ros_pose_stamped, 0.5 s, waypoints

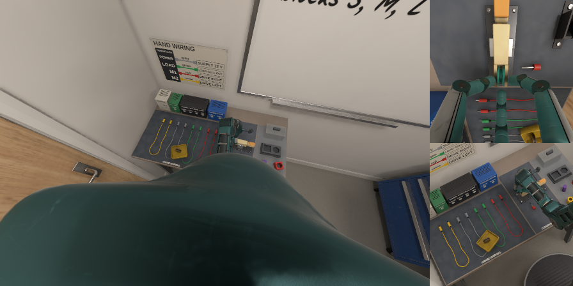R 504 14 89, -1 0 -100, -88 48 0, 24, tips 0 -21 152, 20 12 152, -14 8 150. Camera 89 15 883, 41 10 -91, 25 -97 0
pose: {position: {x: 0.5043, y: 0.0143, z: 0.0891}, orientation: {x: 0.509, y: -0.861, z: -0.001, w: 0.003}}
gripper: {position: 0.0237}
thumb: {thumb_x: 0.0000, thumb_y: -0.0212, thumb_z: 0.1520}
index: {index_x: 0.0200, index_y: 0.0115, index_z: 0.1521}
middle: {middle_x: -0.0140, middle_y: 0.0081, middle_z: 0.1496}

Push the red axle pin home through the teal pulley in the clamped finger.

pose: {position: {x: 0.4548, y: 0.0075, z: 0.1022}, orientation: {x: 0.407, y: -0.914, z: 0.001, w: -0.002}}
gripper: {position: 0.0273}
thumb: {thumb_x: 0.0000, thumb_y: -0.0225, thumb_z: 0.1520}
index: {index_x: 0.0193, index_y: 0.0112, index_z: 0.1529}
middle: {middle_x: -0.0185, middle_y: 0.0106, middle_z: 0.1516}
